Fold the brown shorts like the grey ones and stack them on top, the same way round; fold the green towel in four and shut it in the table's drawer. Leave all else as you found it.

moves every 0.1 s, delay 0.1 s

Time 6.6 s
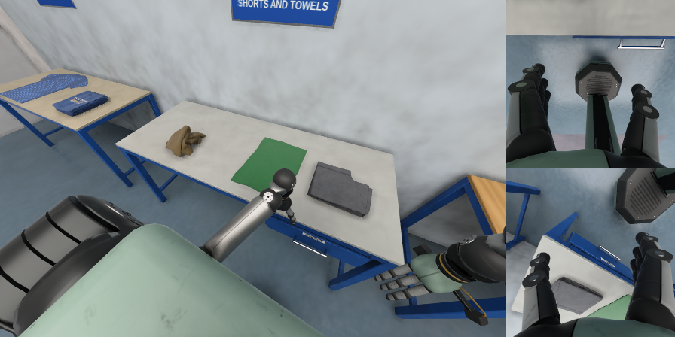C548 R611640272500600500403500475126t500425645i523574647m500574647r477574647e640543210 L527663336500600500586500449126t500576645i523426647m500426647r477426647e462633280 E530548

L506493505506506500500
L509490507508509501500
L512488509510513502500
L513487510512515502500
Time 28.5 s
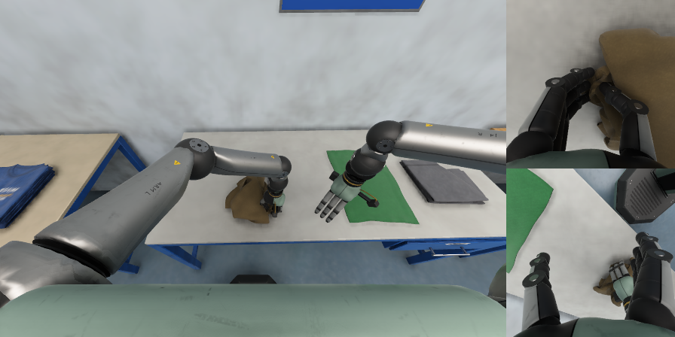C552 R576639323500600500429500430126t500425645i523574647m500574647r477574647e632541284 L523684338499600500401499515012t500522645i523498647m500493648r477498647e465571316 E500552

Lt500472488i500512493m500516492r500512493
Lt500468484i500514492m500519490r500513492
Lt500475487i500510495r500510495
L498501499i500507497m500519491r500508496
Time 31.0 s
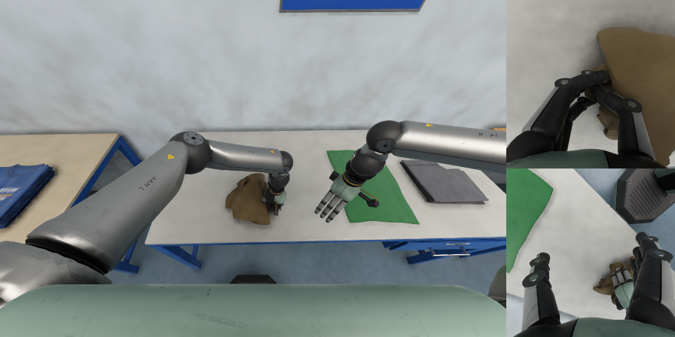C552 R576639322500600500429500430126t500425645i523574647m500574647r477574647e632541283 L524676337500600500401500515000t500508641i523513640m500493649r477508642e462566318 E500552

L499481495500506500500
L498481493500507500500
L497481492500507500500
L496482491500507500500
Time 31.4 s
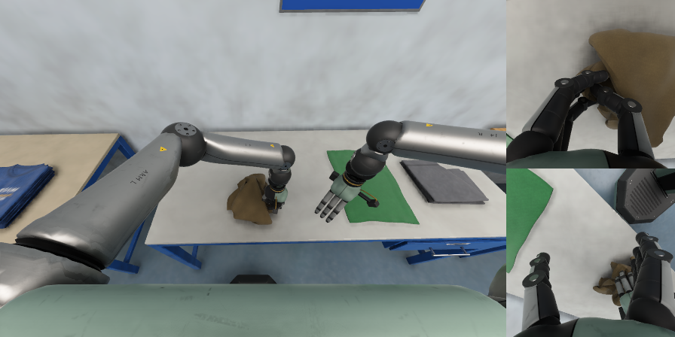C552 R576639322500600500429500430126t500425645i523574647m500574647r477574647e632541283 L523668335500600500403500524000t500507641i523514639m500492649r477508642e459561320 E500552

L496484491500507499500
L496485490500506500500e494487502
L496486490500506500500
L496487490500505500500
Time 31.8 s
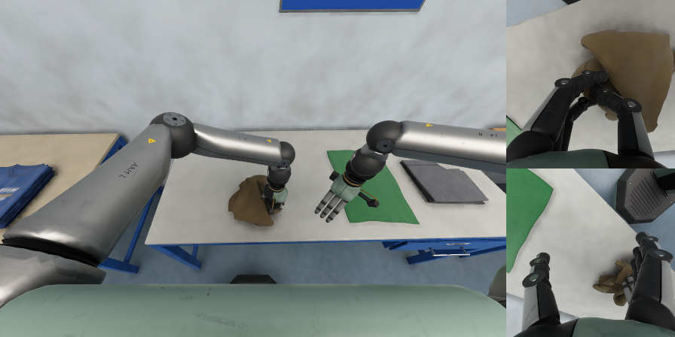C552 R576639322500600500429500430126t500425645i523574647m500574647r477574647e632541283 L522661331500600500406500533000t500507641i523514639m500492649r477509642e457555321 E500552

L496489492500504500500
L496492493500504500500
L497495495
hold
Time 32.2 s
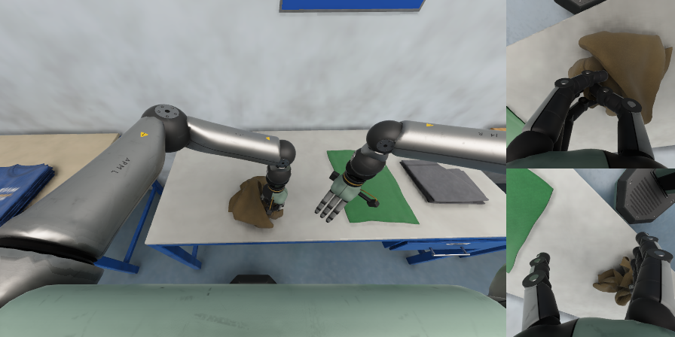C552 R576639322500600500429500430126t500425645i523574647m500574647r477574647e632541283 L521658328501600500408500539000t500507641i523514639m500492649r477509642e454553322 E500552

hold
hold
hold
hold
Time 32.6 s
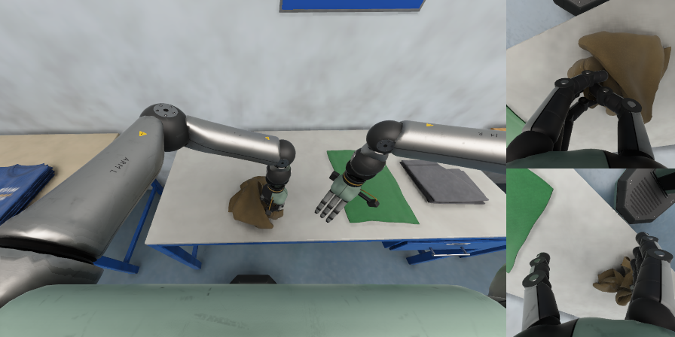C552 R576639322500600500429500430126t500425645i523574647m500574647r477574647e632541283 L521658328501600500408500539000t500507641i523514639m500492649r477509642e454553322 E500552

hold
hold
hold
hold
L498493500500501500500
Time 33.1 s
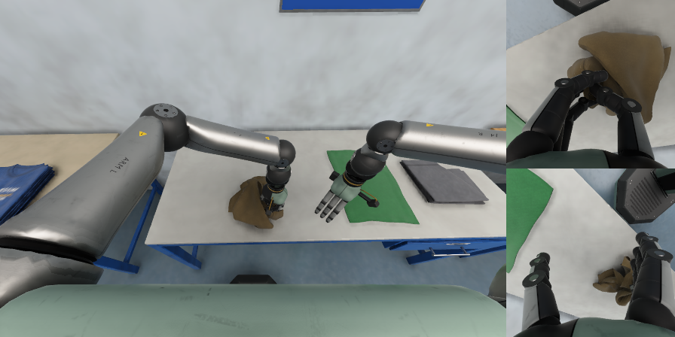C552 R576639322500600500429500430126t500425645i523574647m500574647r477574647e632541283 L521658328501600500408500539000t500507641i523514639m500492649r477509642e454553322 E500552

L496487502501502499500
L494484503501503498500
L494483502501503498500
L494482503502503499500
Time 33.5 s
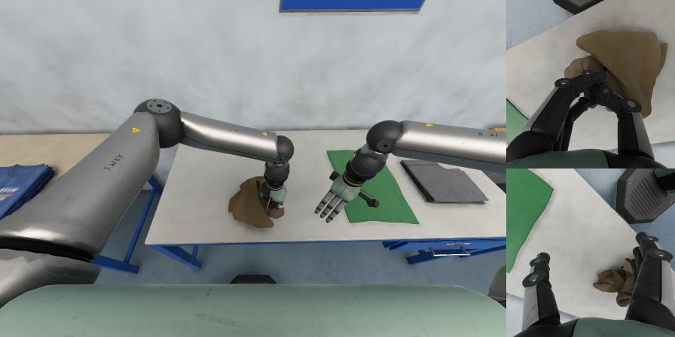C552 R576639322500600500429500430126t500425645i523574647m500574647r477574647e632541283 L519653329502600501409502542000t500506641i523514639m500492649r477510641e450549323 E500552

L493481504502503499500
L493480503501504498500
L492478504501504498500
L491477504502504498500e486483500
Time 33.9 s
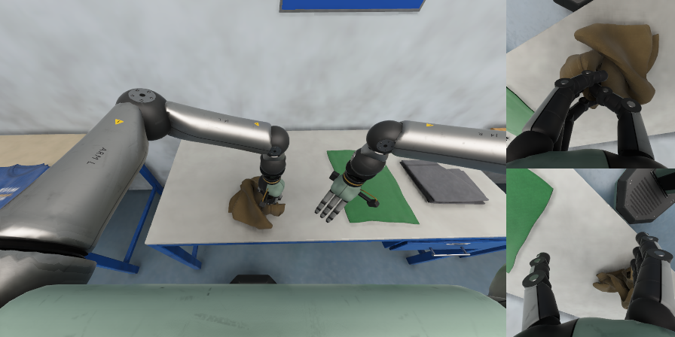C552 R576639322500600500429500430126t500425645i523574647m500574647r477574647e632541283 L517644331505600503412503547000t500506641i523514639m500492649r477510641e445544323 E500552

L492476504502504498500e487481499
L492475504502505498500
L492474504502505498500
L491472505502505497500
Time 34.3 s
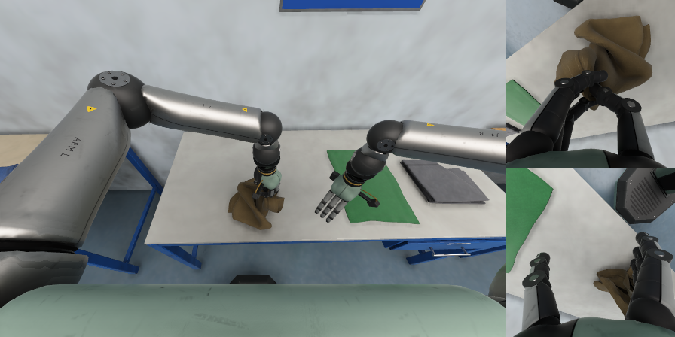C552 R576638322500600500429500430126t500425645i523574647m500574647r477574647e632541283 L514633334509599506415504553000t500506641i523514639m500492649r477510641e438535322 E500552

L490472505502505497500
L490472505502505497500
L491471504502505498500
L491470504502505498500
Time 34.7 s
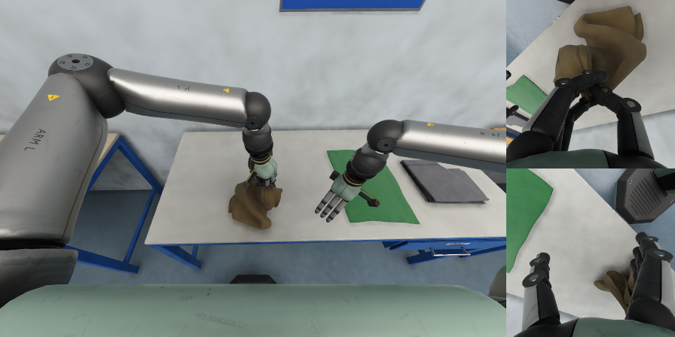C552 R576638322500600500429500430126t500425645i523574647m500574647r477574647e632541283 L510622337514599508420507560000t500506641i523514639m500492649r477511641e430529321 E500552

L491470504502506497500m500525488
L490470504502506497500
L489469504503505497500e481483492
L490469504504505496500t500483490e480484491
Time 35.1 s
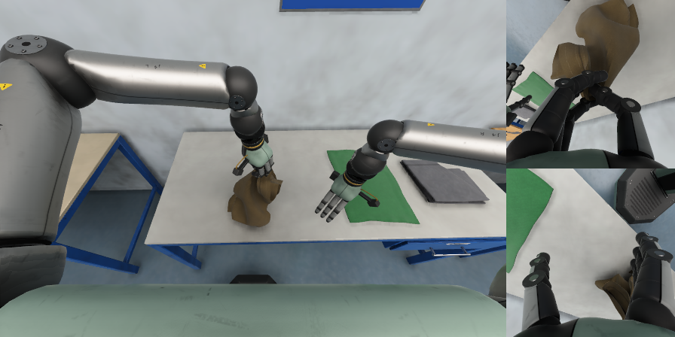C552 R576639322500600500429500430126t500425645i523574647m500574647r477574647e632541283 L507609339518598509426508567000t500505640i523514639m500491649r477513639e421522317 E500552

L491469504505506495500r500501500e479487490
L490470503505506496500
L490469503505506496500
L490470503505505495500t500484490
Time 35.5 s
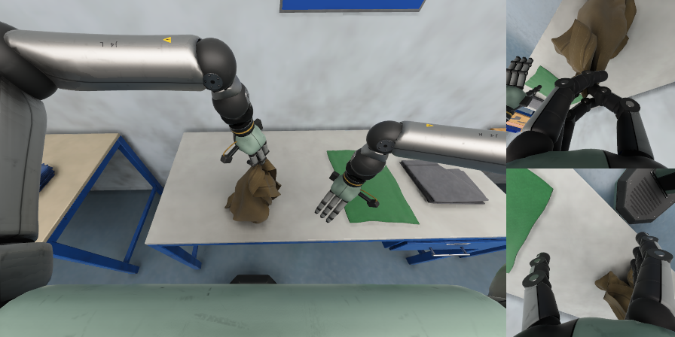C552 R576639322500600500429500430126t500425645i523574647m500574647r477574647e632541283 L503596341526596514432507573000t500504640i523514639m500491650r477514639e412517313 E500552

L491470504505505495500
L491471503505505496500
L491471503505505496500
L491473502504505496500
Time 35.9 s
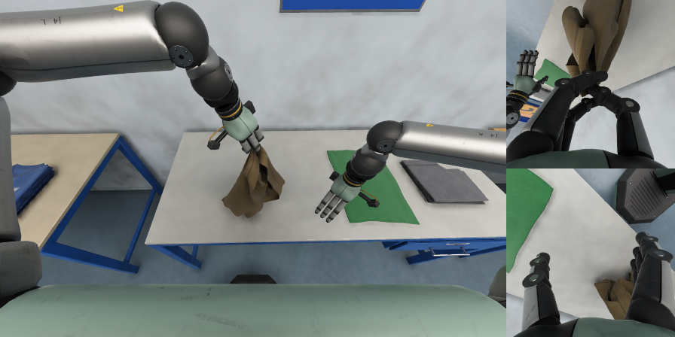C552 R576639322500600500429500430126t500425645i523574647m500574647r477574647e632541283 L500583343534592519439506579000t500504640i523514639m500490650r477514639e404514308 E500552

L492473502504505496500e485493488
L492473502505505496500
L492475501504504496500
L493476501504504496500
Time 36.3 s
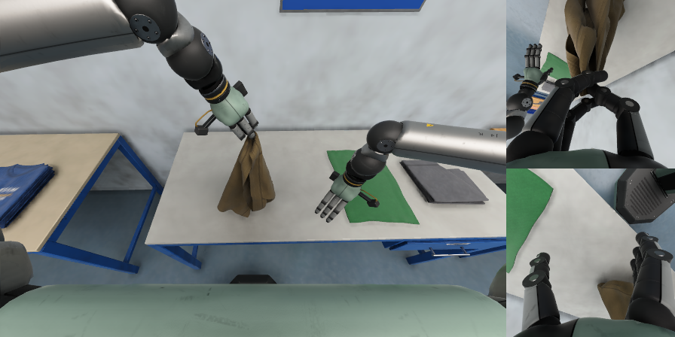C552 R576639322500600500429500430126t500425645i523574647m500574647r477574647e632541283 L497572345541589522445504584000t500503640i523514639m500490650r477514639e397512302 E500552

L493478502504504497500
L493479502503504497500
L494479501503504497500
L494481500503503497500
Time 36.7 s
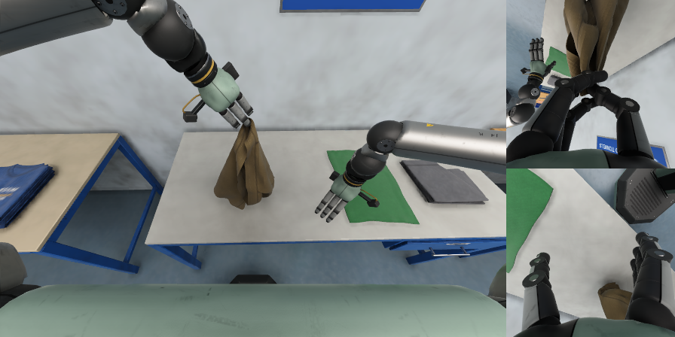C552 R576639322500600500429500430126t500425645i523574647m500574647r477574647e632541283 L494563346546585524451502587000t500503640i523514639m500490650r477514639e393511299 E500552

L495482500503503497500
L495484500503503498500
L495486500502502498500
L497491499501501499500
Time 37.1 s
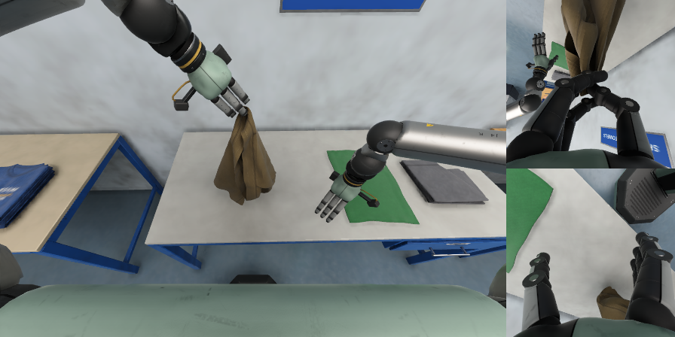C552 R576639322500600500429500430126t500425645i523574647m500574647r477574647e632541283 L492556347550583525455500589000t500503640i523514639m500490650r477514639e390511296 E500552

hold
hold
hold
hold
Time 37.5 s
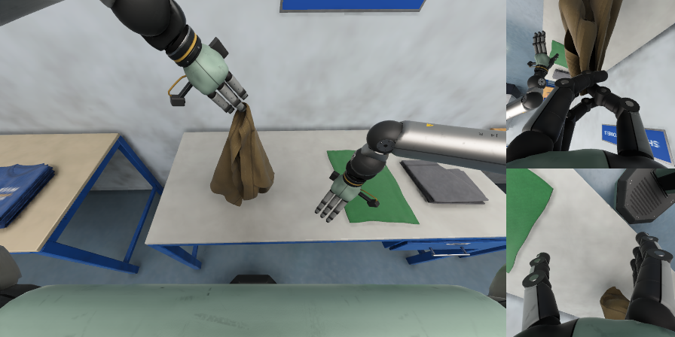C552 R576639323500600500429500430126t500425645i523574647m500574647r477574647e632541283 L492554347551582525455500589000t500503640i523514639m500490650r477514639e390511296 E500552

hold
hold
hold
L500499498
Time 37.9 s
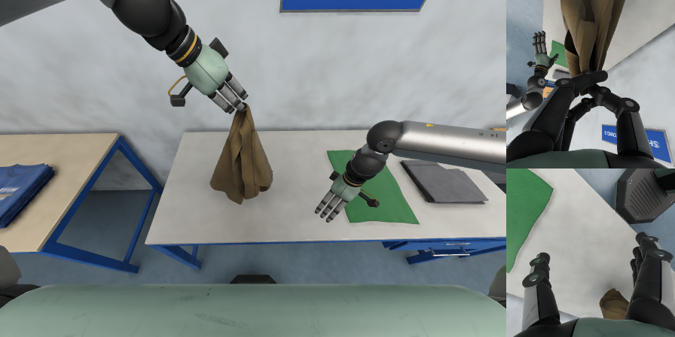C552 R576639322500600500429500430126t500425645i523574647m500574647r477574647e632541283 L492554347551582525455500589000t500503640i523514639m500490650r477514639e390511296 E500552

hold
hold
hold
hold
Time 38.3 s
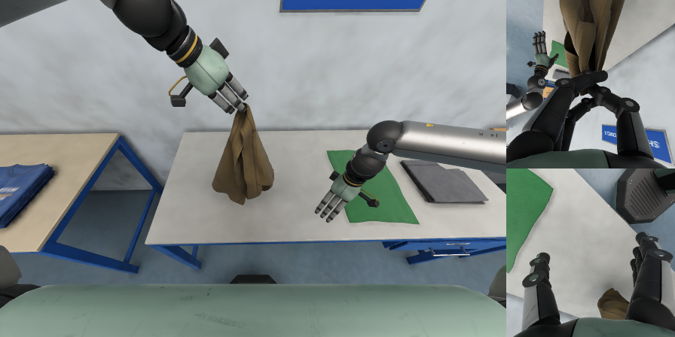C552 R576639322500600500429500430126t500425645i523574647m500574647r477574647e632541283 L492555347551582525455500589000t500503640i523514639m500490650r477514639e390511296 E500552

hold
hold
hold
hold
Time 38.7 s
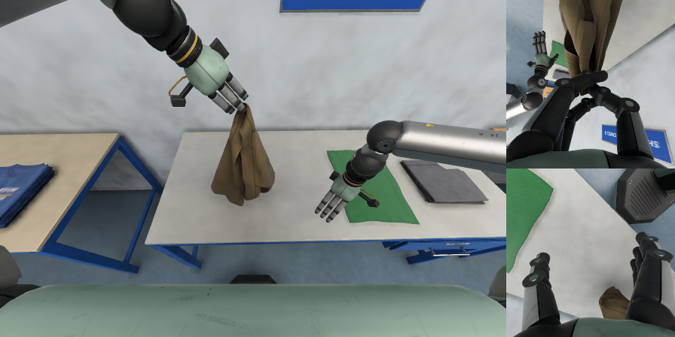C552 R576639322500600500429500430126t500425645i523574647m500574647r477574647e632541283 L492555347551582525455500589000t500503640i523514639m500490650r477514639e390511296 E500552

hold
hold
hold
hold
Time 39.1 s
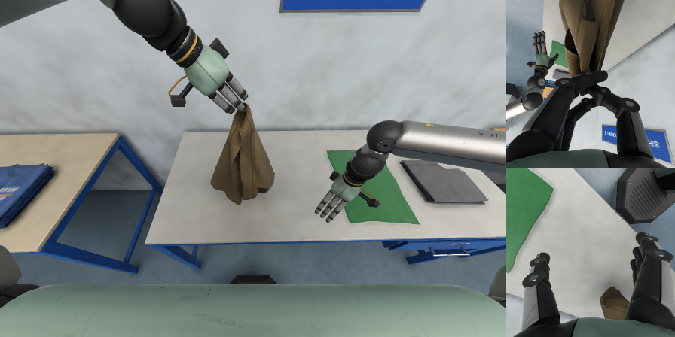C552 R576639322500600500429500430126t500425645i523574647m500574647r477574647e632541283 L492555347551582525455500589000t500503640i523514639m500490650r477514639e390511296 E500552

hold
hold
hold
hold
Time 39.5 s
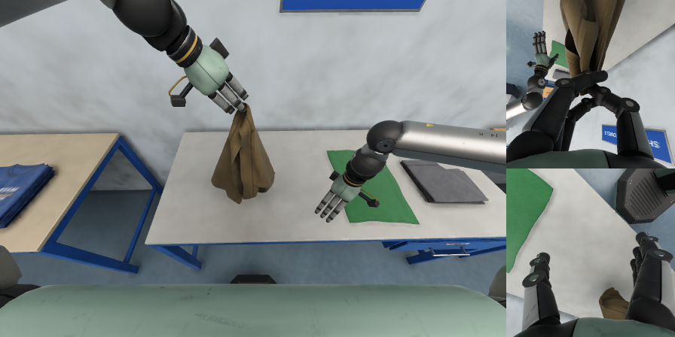C552 R576639322500600500429500430126t500425645i523574647m500574647r477574647e632541283 L492555347551582525455500589000t500503640i523514639m500490650r477514639e390511296 E500552

hold
hold
hold
hold
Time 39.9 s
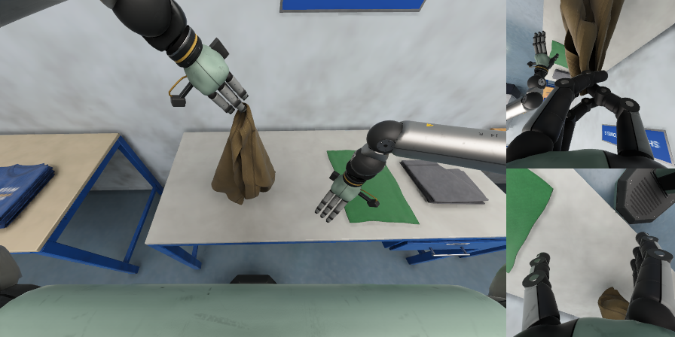C552 R576639322500600500429500430126t500425645i523574647m500574647r477574647e632541283 L492555347551582525455500589000t500503640i523514639m500490650r477514639e390511296 E500552

hold
hold
hold
hold
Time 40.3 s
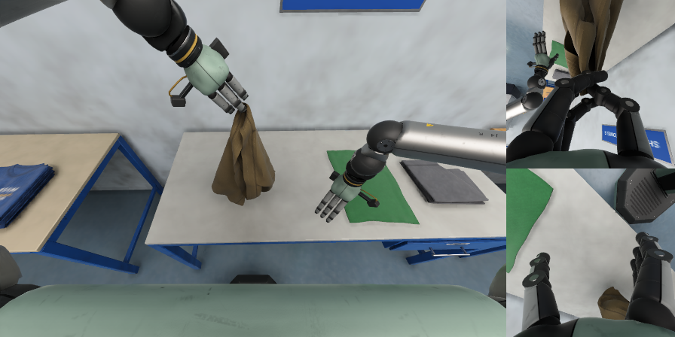C552 R576639322500600500429500430126t500425645i523574647m500574647r477574647e632541283 L492555347551582525455500589000t500503640i523514639m500490650r477514639e390511296 E500552

hold
hold
hold
hold
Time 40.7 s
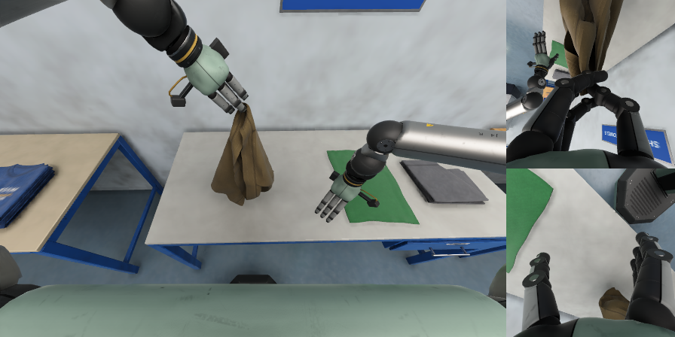C552 R576639322500600500429500430126t500425645i523574647m500574647r477574647e632541283 L492555347551582525455500589000t500503640i523514639m500490650r477514639e390511296 E500552

hold
hold
hold
hold
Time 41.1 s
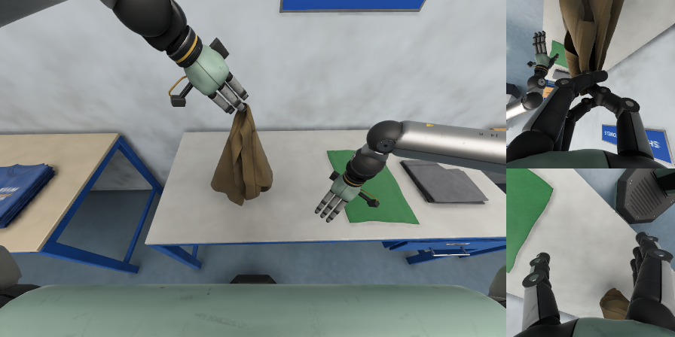C552 R576639322500600500429500430126t500425645i523574647m500574647r477574647e632541283 L492555347551582525455500589000t500503640i523514639m500490650r477514639e390511296 E500552

hold
hold
hold
hold
hold
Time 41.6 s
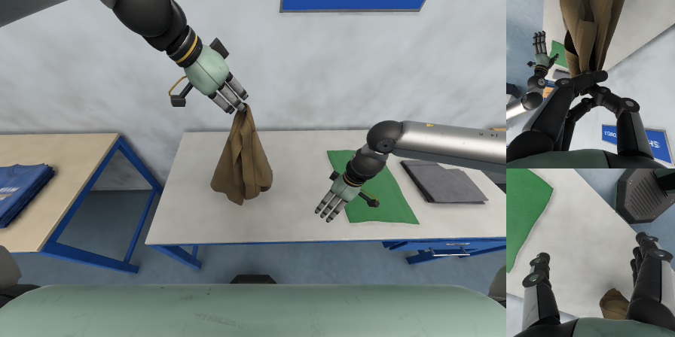C552 R576639322500600500429500430126t500425645i523574647m500574647r477574647e632541283 L492555347551582525455500589000t500503640i523514639m500490650r477514639e390511296 E500552

hold
hold
hold
hold
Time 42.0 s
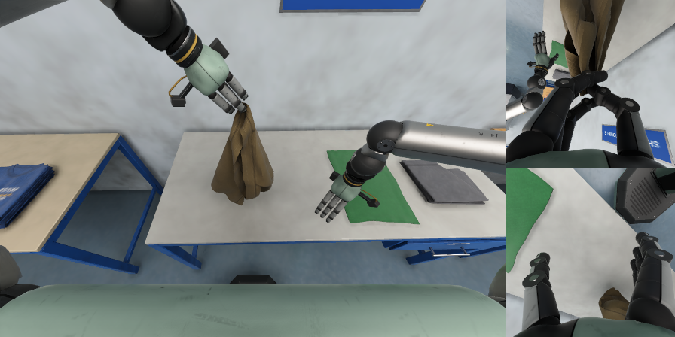C552 R576639322500600500429500430126t500425645i523574647m500574647r477574647e632541283 L492555347551582525455500589000t500503640i523514639m500490650r477514639e390511296 E500552

hold
hold
hold
hold
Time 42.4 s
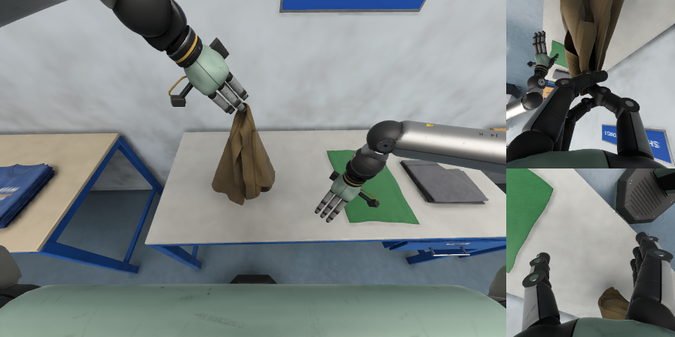C552 R576639322500600500429500430126t500425645i523574647m500574647r477574647e632541283 L492555347551582525455500589000t500503640i523514639m500490650r477514639e390511296 E500552

hold
hold
hold
hold
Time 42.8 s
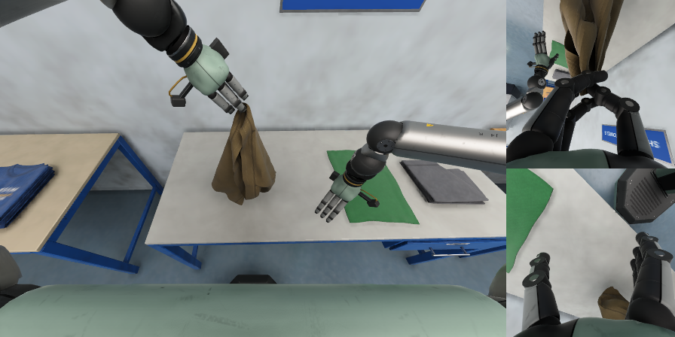C552 R576639322500600500429500430126t500425645i523574647m500574647r477574647e632541283 L492555347551582525455500589000t500503640i523514639m500490650r477514639e390511296 E500552

hold
hold
hold
hold
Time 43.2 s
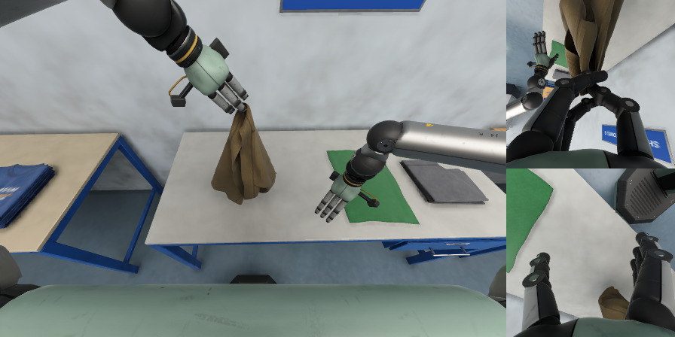C552 R576639322500600500429500430126t500425645i523574647m500574647r477574647e632541283 L492555347551582525455500589000t500503640i523514639m500490650r477514639e390511296 E500552

hold
hold
hold
hold
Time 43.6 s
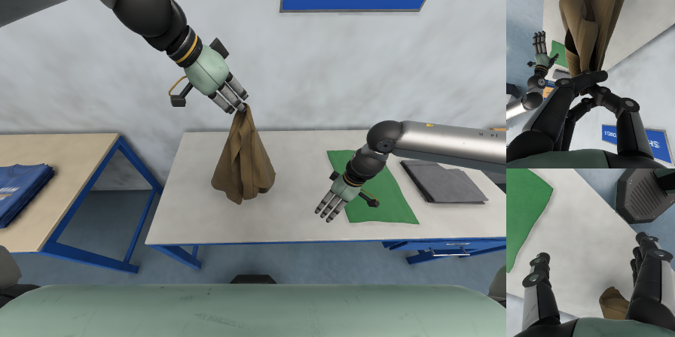C552 R576639322500600500429500430126t500425645i523574647m500574647r477574647e632541283 L492555347551582525455500589000t500503640i523514639m500490650r477514639e390511296 E500552

hold
hold
hold
hold
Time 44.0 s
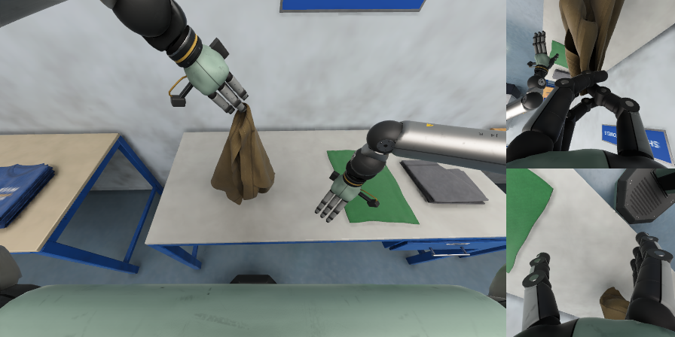C552 R576639322500600500429500430126t500425645i523574647m500574647r477574647e632541283 L492555347551582525455500589000t500503640i523514639m500490650r477514639e390511296 E500552

hold
hold
hold
hold
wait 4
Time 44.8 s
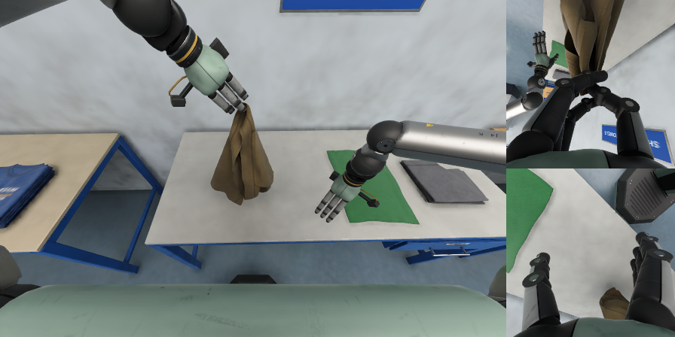C552 R576639322500600500429500430126t500425645i523574647m500574647r477574647e632541283 L492555347551582525455500589000t500503640i523514639m500490650r477514639e390511296 E500552

hold
hold
hold
hold
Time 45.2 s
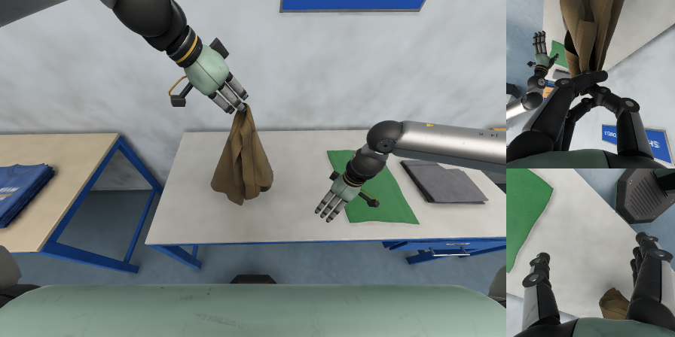C552 R576639322500600500429500430126t500425645i523574647m500574647r477574647e632541283 L492555347551582525455500589000t500503640i523514639m500490650r477514639e390511296 E500552

hold
hold
hold
hold
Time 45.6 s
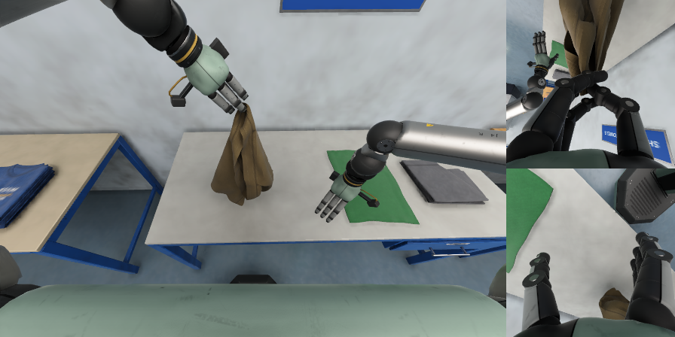C552 R576639322500600500429500430126t500425645i523574647m500574647r477574647e632541283 L492555347551582525455500589000t500503640i523514639m500490650r477514639e390511296 E500552

hold
hold
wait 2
R499498499501500501500t500501500i500499500m500499500r500499500 L499498500500498499500
R498497499503500502500t500504500i500496500m500496500r500496500 L499498501499496499500
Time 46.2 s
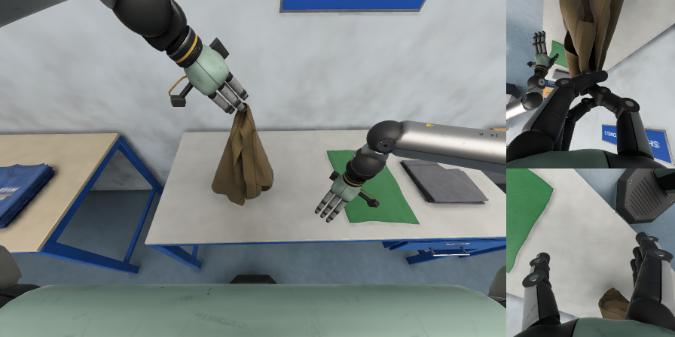C552 R576639322499600501429500430126t500425645i523573647m500573647r477573647e633541283 L492554347551582526454501589000t500503640i523514639m500490650r477514639e390511296 E500552

R497496500504500503500t500508500i500492500m500492500r500492500 L500498501499494499500
R497495500504501503500t500510500i500490500m500490500r500490500 L501497501499494499500e504495501
R497495500504501504500t500510500i500490500m500490500r500490500 L501497501499494499500
R497496500504500504500t500508499i500490499m500490499r500490499 L500497502498493499500
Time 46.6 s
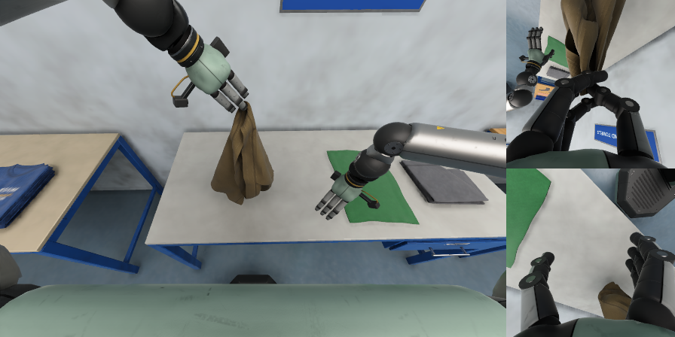C552 R575638323495600506428501431113t500433646i523564647m500564647r477564647e635542280 L493554349550582528447503585000t500503640i523514639m500490650r477514639e391510296 E500552

R497496500505500504500t500507499i500489499m500489499r500489499 L500497502498492499500
R497495500505501504500t500506500i500489500m500489500r500489500 L500497503498492499500
R496494500505501504500t500507500i500489500m500489500r500489500 L500497503498492499500
R496494500506500504500t500507500i500494500m500494500r500494500 L501496503498491499500
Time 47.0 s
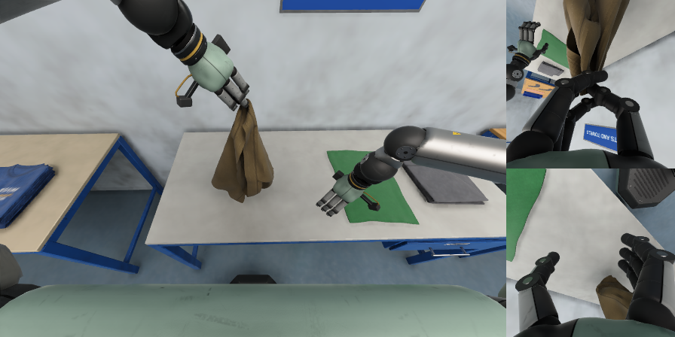C552 R573636324488598514427501431090t500442645i523550647m500550647r477550647e638543273 L493554351547583532437507577000t500503640i523514639m500490650r477514639e393509298 E500552

R496495500506500505500t500509500i500495500m500495500r500495500 L501496502498491499500
R496495500506501506500t500509500r500497500 L501497503498491499500
R496494500506501505500t500501500i500497500m500497500 L500497503498490499500
R495494500506500505500t500511500i500492500m500491500r500492500 L500497504498489499500
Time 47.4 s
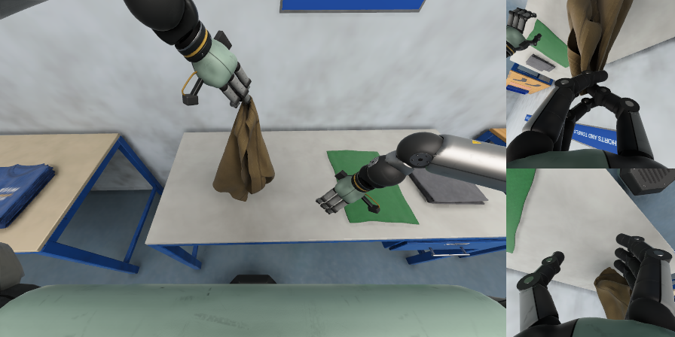C552 R572634325482596522427502432078t500450645i523545647m500545647r477545647e641544267 L494553353544583535428509568000t500503640i523514639m500490650r477514639e395508299 E500552

R494494500506500506500t500500499i500499500m500499500r500499500 L500496504498489499500
R495494501507501506500t500504499r500501500 L501496504497490499500
R496493501507501506500 L501496504497490498500e510494502
R495493500507501506500 L501497504497489498500e510489499
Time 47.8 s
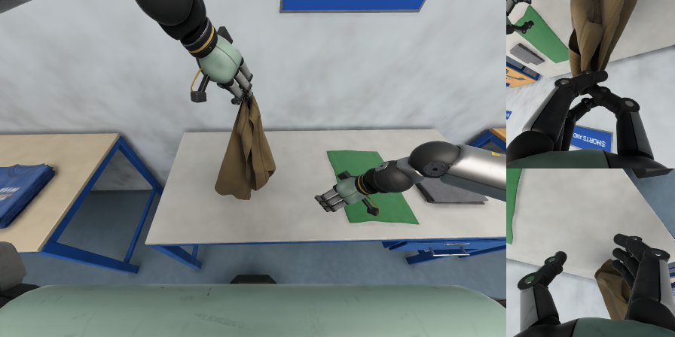C552 R569631326473591532426502433072t500453645i523543647m500543647r477544647e644546256 L494552356539584538417514553000t500503640i523514639m500490650r477514639e400505300 E500552

R495493500507501506500t500501500 L501496503498488499500e511486497
R494493500508501506500 L500496504498488499500e512489499
R494494501508500506500 L500496505497488498500e512493502
R494494501507500506500 L501496505497488498500e513490500
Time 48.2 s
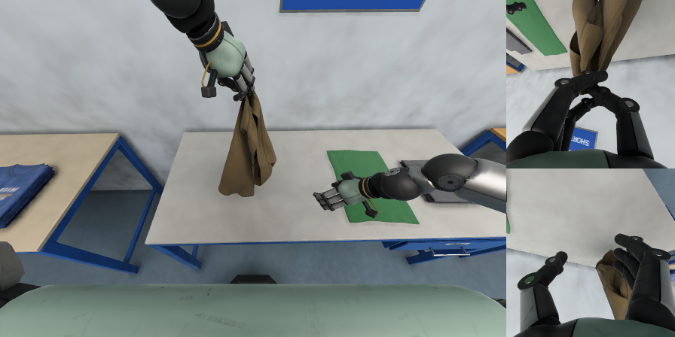C552 R567628327466584542425503434072t500454645i523544647m500544647r477544647e646548248 L495551358533585541409518537000t500503640i523514639m500490650r477514639e404500300 E500552

R494493501507501507500 L501497505497488499500e514486498
R495493500508501507500 L500496505497488499500e514488499
R495493500508500506500 L501496504497488498500e514489498
R494494501508500506500 L501496504497488498500e515487496
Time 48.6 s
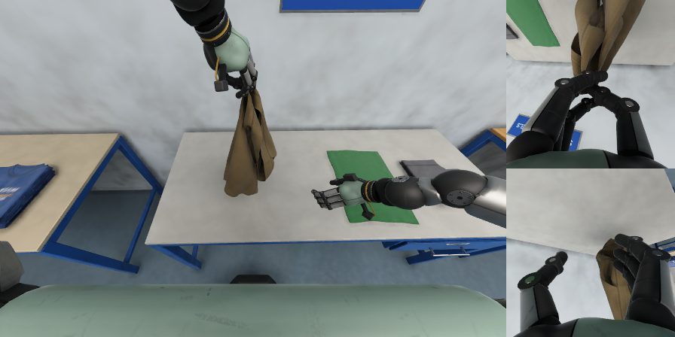C552 R565625328459575552424503435072t500454645i523544647m500544647r477544647e646550239 L496550361527587542404521519000t500503640i523514639m500490650r477514639e410494298 E500552

R493494501508501507500 L500496505497488499500e516490499
R494493501508501507500 L500496505498488499500e515494502
R494494500507500506500 L501497505498488499500t500485491e515492500
R494494500507500506500 L501496505497489498500e517489497
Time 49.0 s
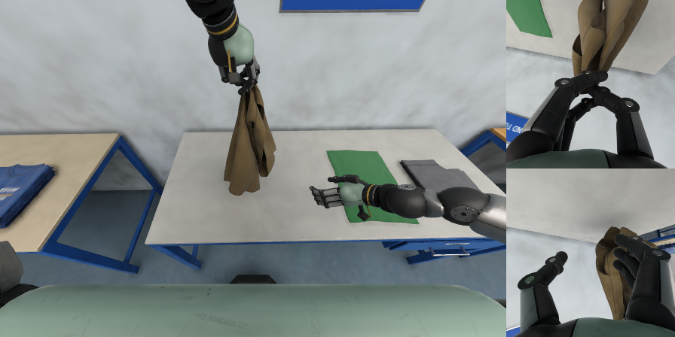C552 R563623329453565560423502436072t500454645i523544647m500544647r477544647e646550234 L496549364521588543403523500000t500503639i523514639m500490650r477514639e416490298 E500552

R494493501507501506500 L500496504497489498500e517491498
R495494501507501506500 L500496504497489499500e517492498
R494494501507501506500 L500496504497489499500e519491497
R494494501507501506500 L500496505498489499500e517493498
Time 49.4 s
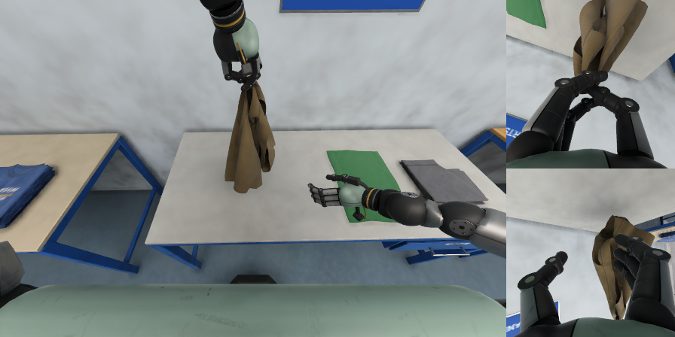C552 R561620331448553567422502438072t500454645i523544647m500544647r477544647e646551231 L497548367515590541405524482000t500502639i523514639m500490650r477514639e423486296 E500552

R494494500507500506500 L501496504498489499500e516497501
R495495500507500506500 L501497504498490498500e517496500
R494495501507501505500 L500497504498490499500e517493497
R494494501506501505500 L499496503498490499500e517495498
